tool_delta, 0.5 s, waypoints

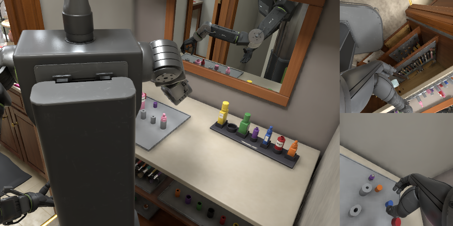R -154 677 1258, 0 100 -1, -59 1 81, 38, tips 13 14 104, 20 64 105, 6 65 105, -8 34 55, -18 33 50. L -329 806 703, 52 -22 82, -22 -97 -12, 81, tips 13 10 103, 18 -89 104, 3 -90 105, -11 -90 102, -24 -88 86. Base. Camera 1621, 4 56 83, 100 -8 0

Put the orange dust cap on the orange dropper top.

R533550574499499497499t500500500i500499500m500499500r500500500l501500499 L500500500500500500500i500500500 B500500500
